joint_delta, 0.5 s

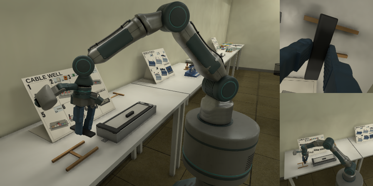R joints -63 37 85 10 49 44, 299 600 96, -5 21 -98, -22 95 21, 25. Torso joints 26. Base. Camera -299 871 469, 67 -66 -34, -70 -71 0

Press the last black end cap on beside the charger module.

R577388691525440396485 B500500500
